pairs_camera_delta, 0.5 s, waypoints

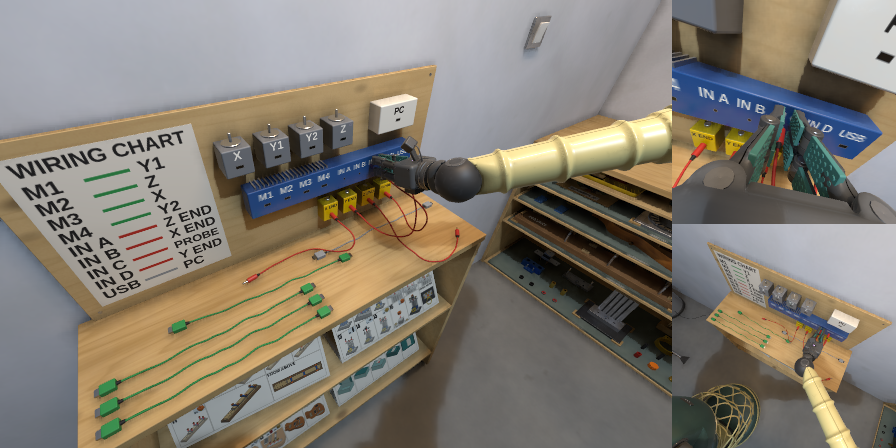R 118 -151 777, -53 -28 80, 83 -35 42, 11. Camera 1387, 1 -77 -64

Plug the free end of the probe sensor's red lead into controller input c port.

position x=-5 y=-5 z=+6 rotation rx=+0.3 ry=-0.2 rz=+0.1 grip=-11
